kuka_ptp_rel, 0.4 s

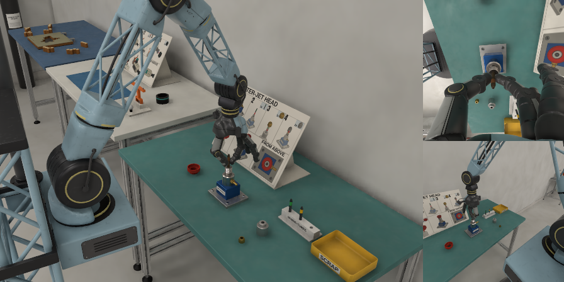R joints -1 25 18 120 -12 37 28, 584 153 958, 0 0 -100, 100 0 0, 4, tips 0 -15 175, 30 99 174, 0 12 178, -30 95 175. Torso joints 505. Camera -50 -953 1734, 40 78 -48, 89 -46 0

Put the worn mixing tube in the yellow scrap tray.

PTP_REL {A1 0.44, A2 -1.51, A3 0.51, A4 -0.48, A5 0.91, A6 1.91, A7 -0.76}
GRIP(0.0)
SET_index({index_x 0.0, index_y -1.8, index_z 0.8})
SET_ring({ring_x 0.0, ring_y -1.0, ring_z 0.5})
